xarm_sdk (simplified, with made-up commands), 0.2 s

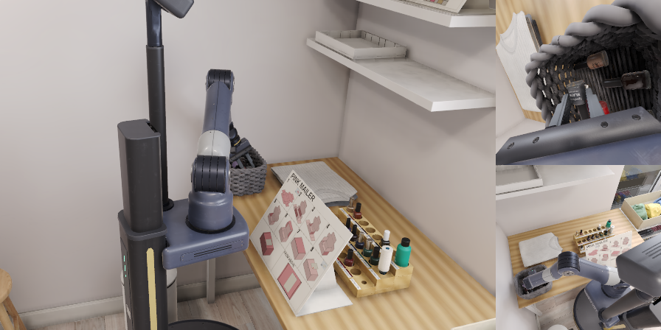R 416 429 91, 46 -20 -86, -87 9 -48, 31. Base. Camera -482 -1271 1034, 42 80 -44, 89 -45 4
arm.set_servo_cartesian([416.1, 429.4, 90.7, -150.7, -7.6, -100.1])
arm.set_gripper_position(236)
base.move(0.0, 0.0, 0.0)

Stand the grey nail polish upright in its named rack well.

arm.set_servo_cartesian([411.8, 423.7, 125.0, -150.8, -7.8, -100.1])
arm.set_gripper_position(191)
